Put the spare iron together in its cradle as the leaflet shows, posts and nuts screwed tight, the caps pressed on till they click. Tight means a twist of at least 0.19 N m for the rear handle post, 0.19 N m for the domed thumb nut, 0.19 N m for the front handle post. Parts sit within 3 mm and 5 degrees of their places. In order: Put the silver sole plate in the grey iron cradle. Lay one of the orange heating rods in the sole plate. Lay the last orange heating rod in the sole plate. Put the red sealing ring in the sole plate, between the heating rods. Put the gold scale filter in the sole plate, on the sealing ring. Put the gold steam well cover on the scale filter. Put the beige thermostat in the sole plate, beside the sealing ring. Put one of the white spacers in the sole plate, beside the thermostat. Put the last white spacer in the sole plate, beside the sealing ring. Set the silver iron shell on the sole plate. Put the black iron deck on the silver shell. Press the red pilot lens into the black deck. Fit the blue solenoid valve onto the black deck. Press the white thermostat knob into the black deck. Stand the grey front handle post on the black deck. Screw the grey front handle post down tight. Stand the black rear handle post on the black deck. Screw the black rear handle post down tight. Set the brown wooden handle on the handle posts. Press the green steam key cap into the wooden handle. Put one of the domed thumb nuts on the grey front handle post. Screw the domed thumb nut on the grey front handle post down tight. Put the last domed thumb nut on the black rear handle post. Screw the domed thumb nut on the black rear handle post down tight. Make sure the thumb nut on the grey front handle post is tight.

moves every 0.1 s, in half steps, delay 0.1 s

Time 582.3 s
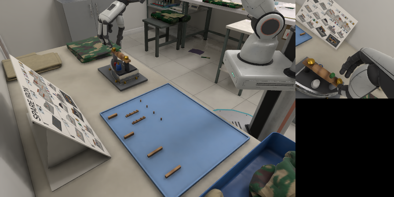C538 R450600491497600498421496439030t521541676i534592678m509592678r486557593l470556584e573511494

R502508502
R502510500
R502510500
R502510500
R502510500
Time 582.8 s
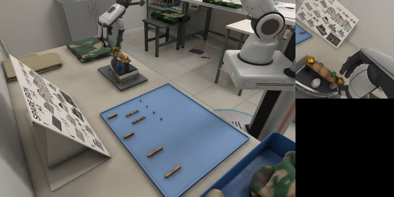C538 R450603491497600498421496439030t521540676i534592678m509592678r486557593l470556584e572512494

R502510500
R502506500
R502502500
hold
hold
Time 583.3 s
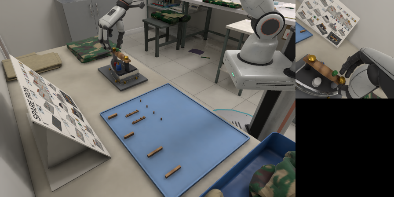C538 R450605491497600498421496439030t521540676i534592678m509592678r486557593l470556584e571512494

Ri500499500m500499500
R504496500t500504500i500496500m500496500
Ri500496500m500496500
Ri500495500m500496500
Rt500503500i500495500m500496500
Ri500495500m500496500
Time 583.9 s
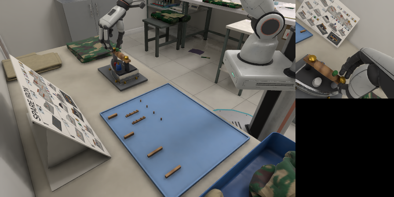C538 R450605491497600498421496439021t521544676i534587678m509587678r486557593l470556584e572512494

Rt500503500i500495500m500495500
R502498500500502500500t500499500i499499500m500499500
R502498500500510500500t501511497i498495498m500495497r500501499l500500498
R502498502500518500500t503524492i497489496m499489495r500500496l500500496
R502498502500522500500t504533488i497484494m499485493r500500496l501501496
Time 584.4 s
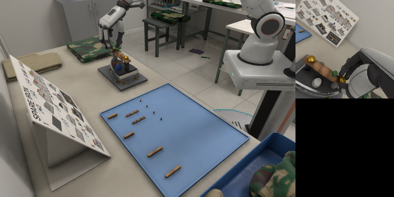C538 R450605491497600498418496443015t521547676i533583678m509584677r486557592l470556583e573510493

R502498500500522502500t504531488r500500496l501501496
R502498500500522502500t504531488i497483494m499485493r500500496l501501497
R502498500500522500500t505531488i497484494r500501496l501501497
R500498502502524500500t506531488r500501496l500501497
R502498502502524500500t507531488r499501496l500501497
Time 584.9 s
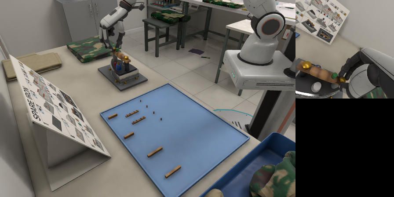C538 R450605490497600498408496462012t518549675i534582678m508583677r486558586l470557577e577506491

R502498502502522502500
R500498502500522502500t509530489r499501497l500501497
R500498502500524500500
R500498502502524500500r500502498l500501498
R500498500502522500500
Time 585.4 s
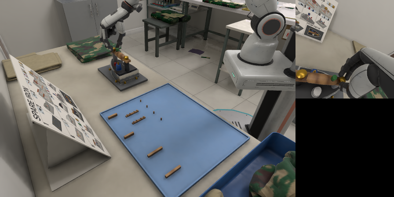C538 R450605490496600498402496483012t518549675i534581678m508583677r486559581l469559573e580504488

R500498502502524500500
R502498502502524500500t510531488r500502499
R500498502502522500500
R500498502500514500500
Rt512531488i496485494
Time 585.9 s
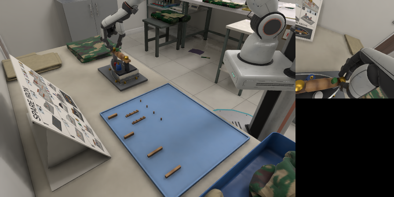C538 R450605490496600500400496503011t516549675i534581677m508583677r486561580l469559572e581502485

hold
hold
hold
Rt514531488
hold
hold
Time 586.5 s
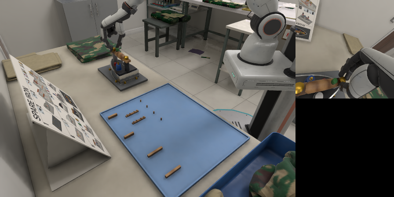C538 R450605490496600500400496504011t517549675i534581677m508583677r486561580l469559572e581502485

R502498500500500500500
hold
hold
Rt515532488i496484493
R502498500500500500500
hold
